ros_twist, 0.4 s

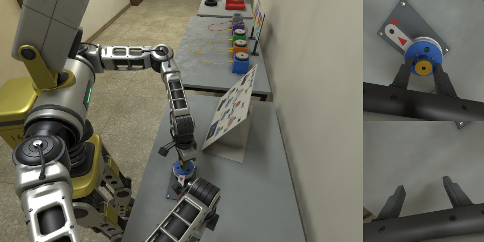R 380 -321 133, 0 0 -100, 64 77 0, 70. L 382 -67 99, 0 0 -100, -21 98 0, 38. Base. Camera 293 -525 786, 12 70 -70, 98 -18 0

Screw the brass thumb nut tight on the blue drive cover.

right_twist: {linear: {x: 0.000, y: 0.000, z: 0.000}, angular: {x: 0.00, y: 0.00, z: 0.00}}
right_gripper: {position: 0.070}
left_twist: {linear: {x: 0.002, y: -0.001, z: 0.001}, angular: {x: -0.01, y: -0.02, z: 2.21}}
left_gripper: {position: 0.038}
cmd_vel: {linear: {x: 0.000, y: 0.000}, angular: {z: 0.000}}
